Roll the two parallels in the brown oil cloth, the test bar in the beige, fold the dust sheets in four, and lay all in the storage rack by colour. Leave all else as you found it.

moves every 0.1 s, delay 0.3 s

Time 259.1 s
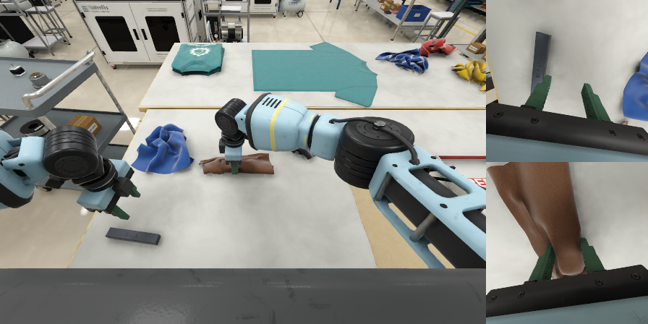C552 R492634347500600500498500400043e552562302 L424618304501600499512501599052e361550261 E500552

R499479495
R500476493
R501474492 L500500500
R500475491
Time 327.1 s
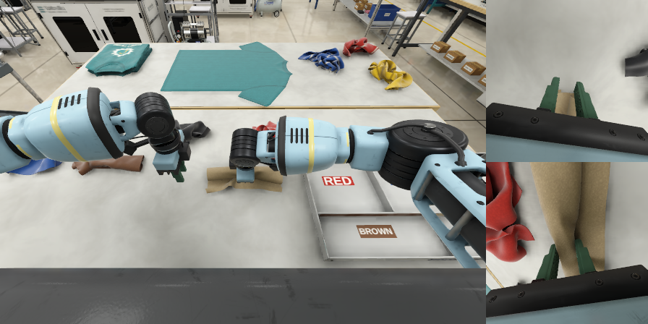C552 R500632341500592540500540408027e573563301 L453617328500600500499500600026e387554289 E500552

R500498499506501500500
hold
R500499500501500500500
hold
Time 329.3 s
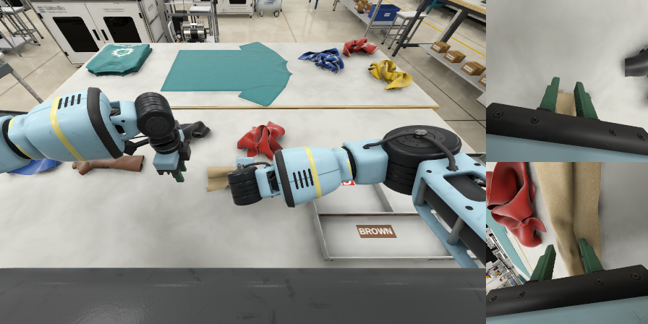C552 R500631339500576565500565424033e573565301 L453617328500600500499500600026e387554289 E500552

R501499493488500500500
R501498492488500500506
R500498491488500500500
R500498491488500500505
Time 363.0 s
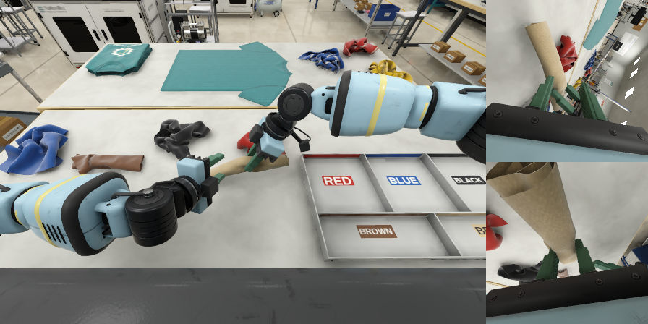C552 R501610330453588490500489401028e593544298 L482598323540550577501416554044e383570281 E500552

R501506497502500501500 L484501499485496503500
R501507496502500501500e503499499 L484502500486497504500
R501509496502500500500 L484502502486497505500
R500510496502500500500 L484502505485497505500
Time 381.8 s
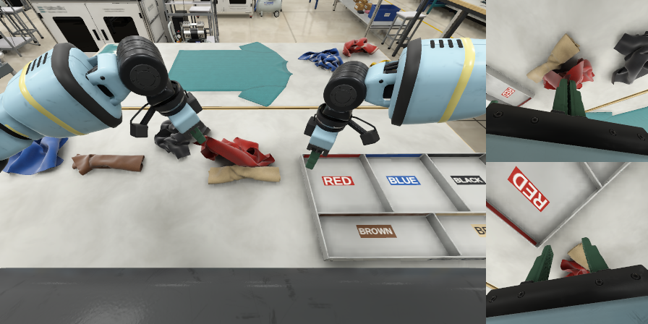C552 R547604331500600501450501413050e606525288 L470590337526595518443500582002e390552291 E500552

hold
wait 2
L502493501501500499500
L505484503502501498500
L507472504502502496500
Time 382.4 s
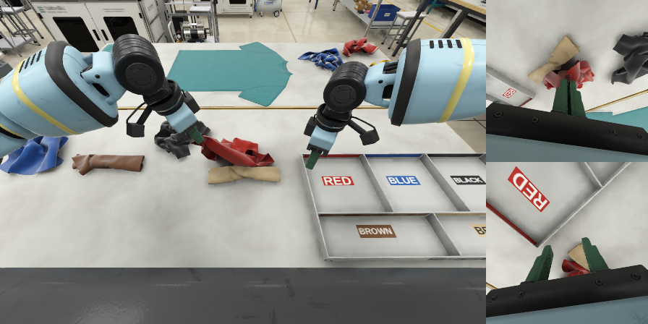C552 R547604331500600501451500413050e606525288 L470590337526595517443501582002e390552291 E500552

L508465505503503495500
L509461504504503494500
L509460502504503494500
L507460502504503494500
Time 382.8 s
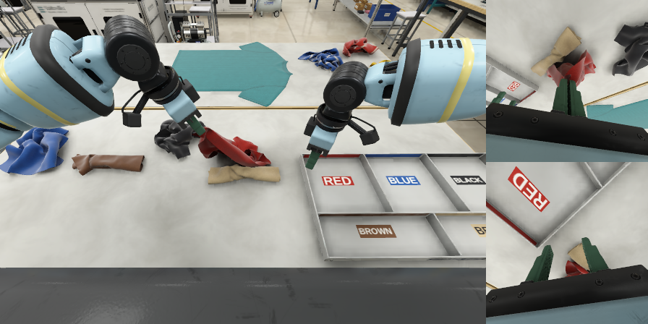C552 R547604331500600501451500413050e606525288 L473579339531593520445500584002e391549292 E500552

L505460502503503494500e501484501
L505461502503503493500e500484500
L506460501504504492500
L505458495505506490500
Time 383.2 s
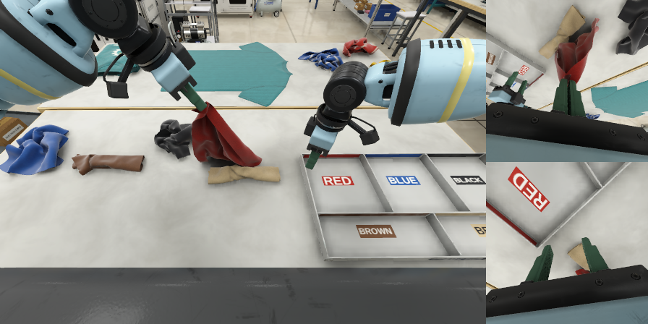C552 R547604331500600501451500413050e606525288 L476561339540589523449501586002e391542293 E500552

L504456489506507489500
L503456486506507488500
L503457485505507488500
L504461483505507488500
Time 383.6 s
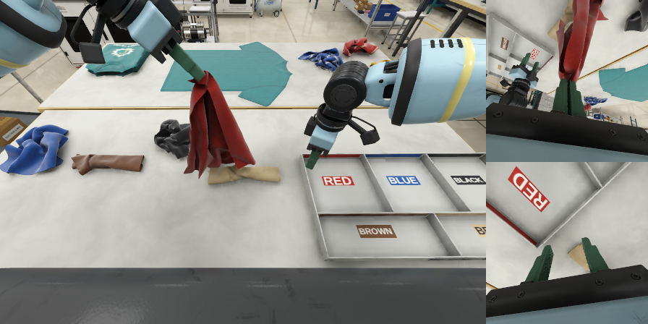C552 R547604331500600501451500413050e606525288 L478543337554580525456501590002e390538292 E500552

L506466479505508488500e492496494
L504472472504508489500e489499492
L501476468503507490500
L500484473502505492500
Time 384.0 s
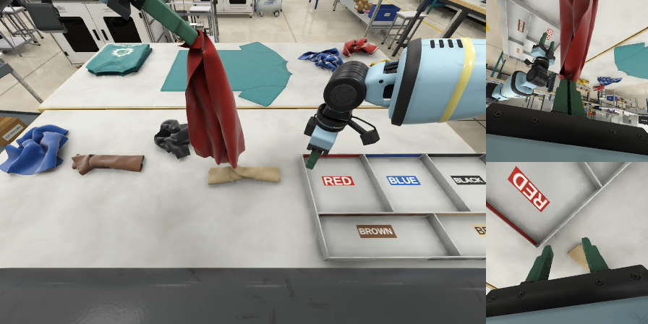C552 R547604331500600501450500413050e606525288 L480526330570567524466501594002e387536290 E500552

L500491481501504495500
L501496491
hold
hold
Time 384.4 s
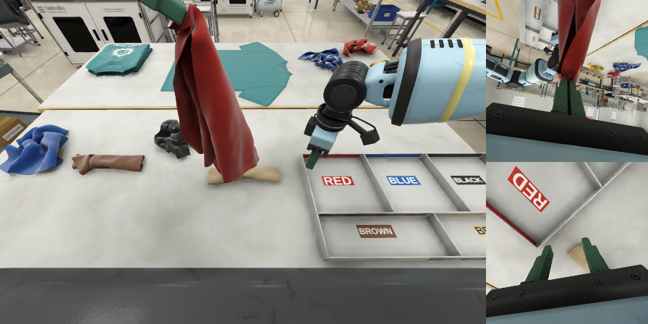C552 R547604331500600501450500413050e606525288 L480518318579558521474500597002e383538287 E500552

L500500500
L500500500501500500500
hold
hold
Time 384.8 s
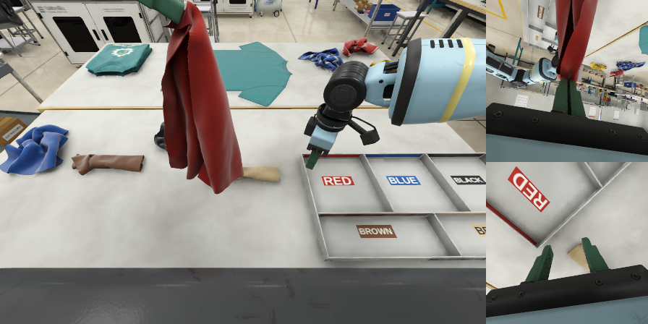C552 R547604331500600501450500413050e606525288 L480518318579557520475501597002e383538287 E500552

hold
hold
hold
hold
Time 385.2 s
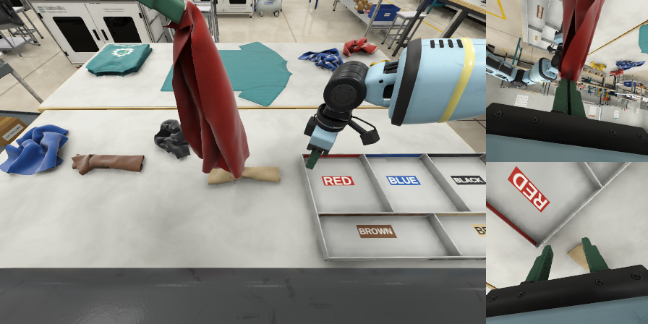C552 R547604331500600501450500413050e606525288 L480518318579557521475500597002e383538287 E500552

hold
hold
hold
hold
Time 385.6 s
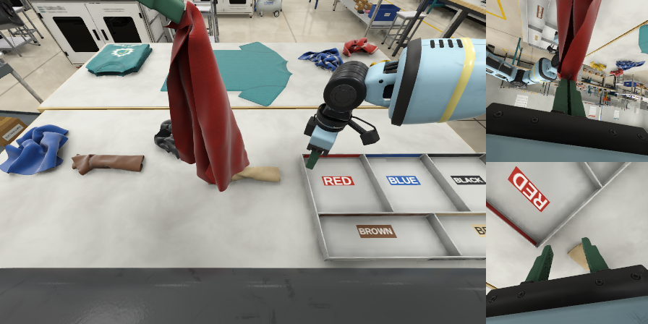C552 R547604331500600501451500413050e606525288 L480518318579557521475500597002e383538287 E500552

hold
hold
hold
hold
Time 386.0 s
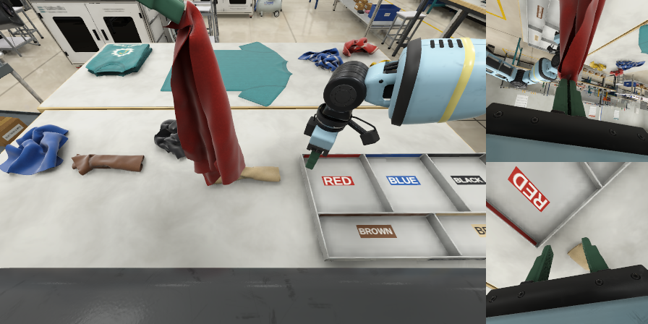C552 R547604331500600501451500413050e606525288 L480518318579557521475500597002e383538287 E500552

hold
hold
hold
hold
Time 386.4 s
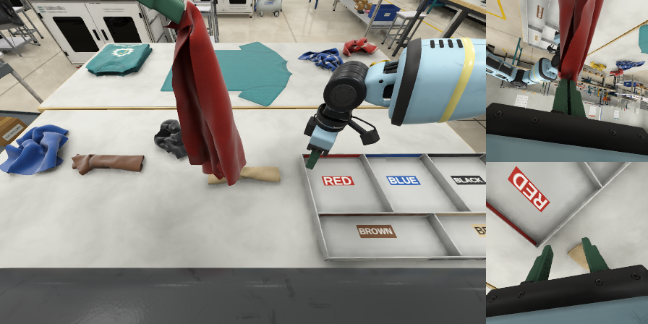C552 R547604331500600501451500413050e606525288 L480518318579557521475500597002e383538287 E500552

hold
hold
hold
hold
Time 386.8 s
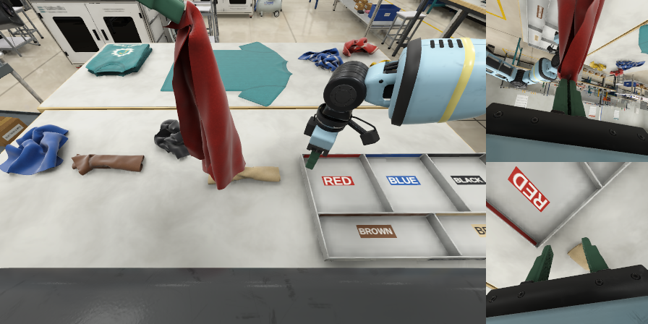C552 R547604331500600501451500413050e606525288 L480518318579557521475500597002e383538287 E500552

hold
hold
hold
hold
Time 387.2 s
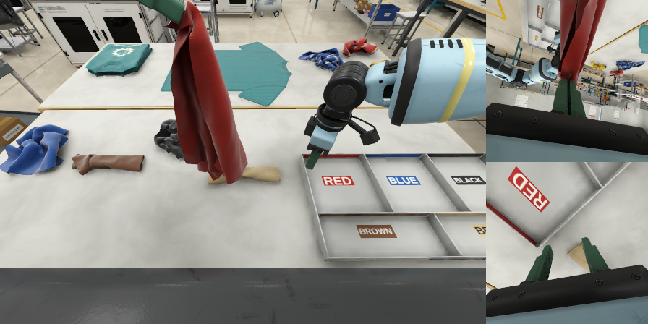C552 R547604331500600501451500413050e606525288 L480518318579557521475500597002e383538287 E500552

hold
hold
hold
hold
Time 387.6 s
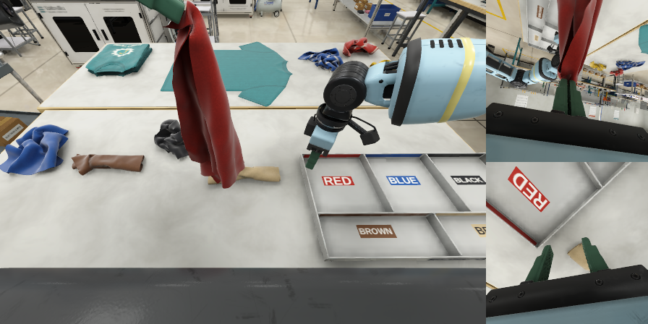C552 R547604331500600501450500413050e606525288 L480518318579557521475500597002e383538287 E500552

hold
hold
hold
hold
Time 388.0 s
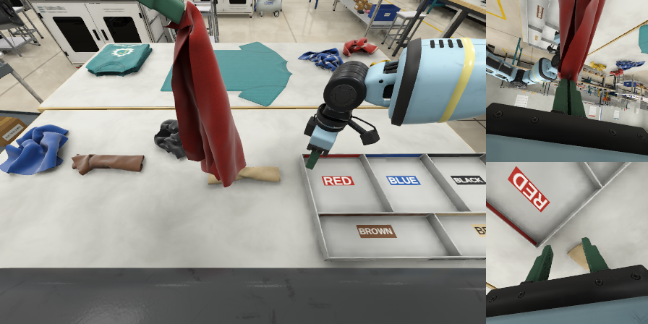C552 R547604331500600501450500413050e606525288 L480518318579557521475500597002e383538287 E500552

hold
hold
hold
hold
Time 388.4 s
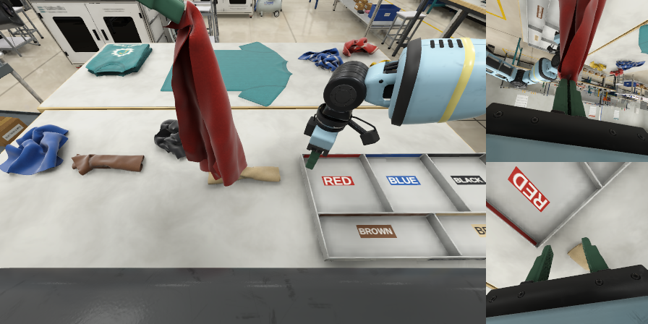C552 R547604331500600501450500413050e606525288 L480518318579557521475500597002e383538287 E500552

hold
hold
hold
R499499498501500502500
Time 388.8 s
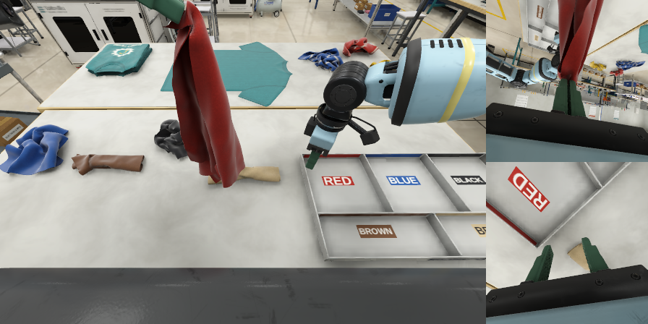C552 R547604331500600501450500413050e606525288 L480518318579557521475500597002e383538287 E500552

R497497496502499505500
R496496494504499509500
R495497492506498512500
R494498491507498514500
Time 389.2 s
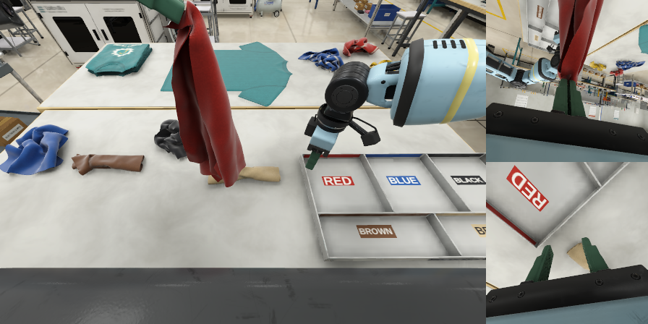C552 R546604330496600502451500413050e608525287 L480518318579557521475500597002e383538287 E500552

R493497490507498514500
R492497489507498514500
R491496489507498514500
R491496489507498514500
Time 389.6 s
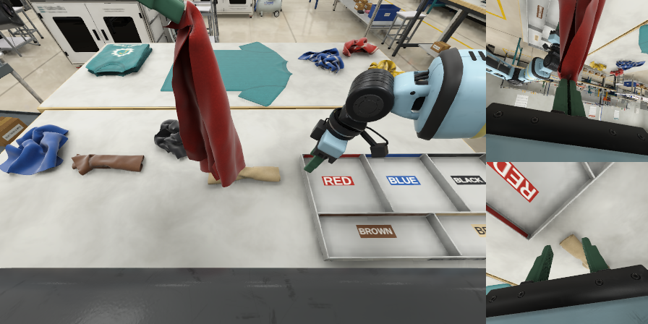C552 R544602327477597512453500412050e618529280 L480518318579557521475500597002e383538287 E500552

R491496489507498514500e517509481
R490498488507498514500e515510482
R490498488507498515503e515512481
R490499488506498515500
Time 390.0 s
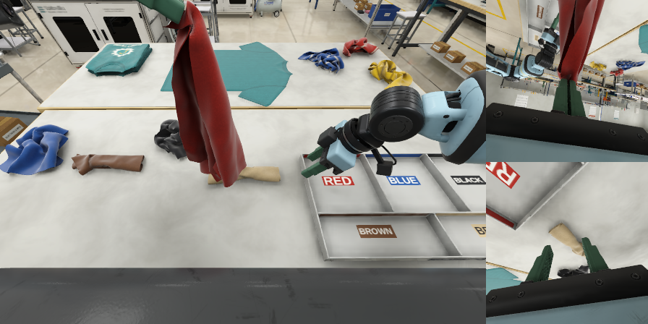C552 R540601322457588521456500410050e626533271 L480518318579557521475500597002e383538287 E500552

R491498488506498515494
R490497488506498514500
R489498487506498514493
R488498487506498515500
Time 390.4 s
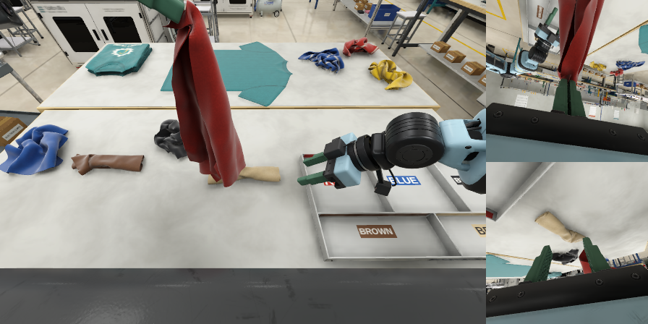C552 R535600317439574527459500409052e633539263 L480518318579557521475500597002e383538287 E500552

R489498487506499515500
R488498486506499515500
R487498485506498515497
R487498485506498514507
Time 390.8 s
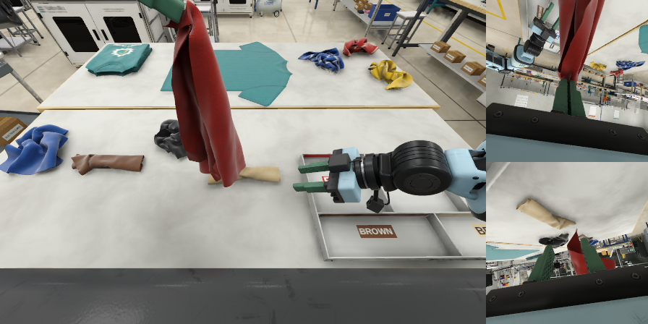C552 R530599311424556532461500408045e636544257 L480518318579557521475500597002e383538287 E500552

R487498485506498514500
R487498485505498515500
R488498486505499514500e499523494
R490499489505499511500e499521494
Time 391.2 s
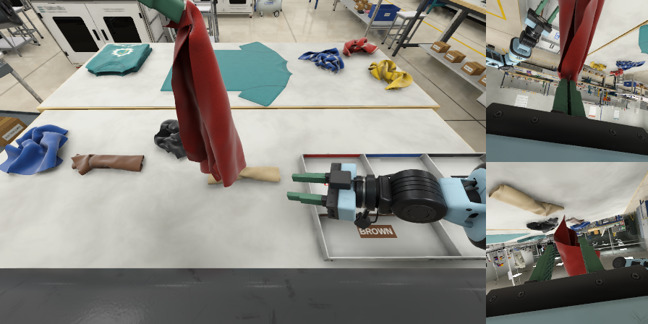C552 R524598305413536534464500407042e637551254 L480518318579557521475500597002e383538287 E500552

R493500491503499507503
R496499496502499504503
R499500499500500501495
R500500500500500500500
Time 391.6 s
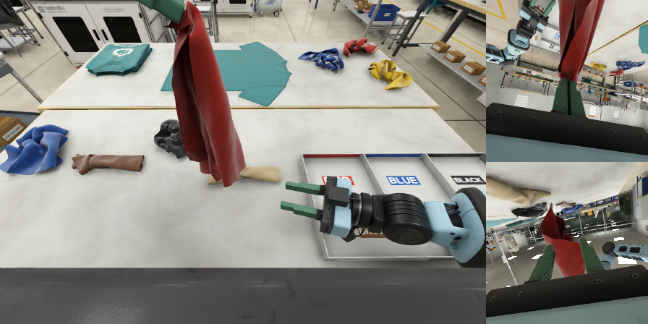C552 R520598300408519534465500406045e637559252 L480518318579557521475500597002e383538287 E500552

hold
hold
hold
hold
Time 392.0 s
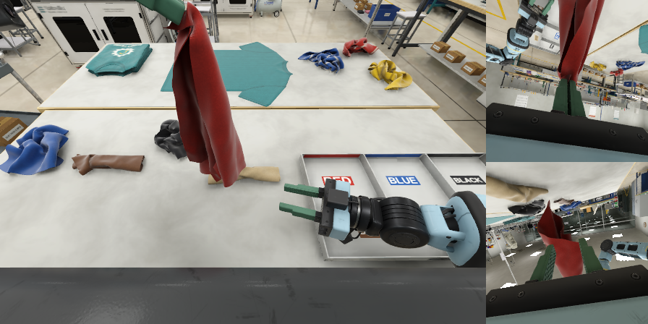C552 R520598300408518534466500406040e637559252 L480518318579557521475500597002e383538287 E500552

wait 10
L499500500499498501500
L499501500497495502500
L500501501495492503500
L500502502494489505500
L499502502494488506500
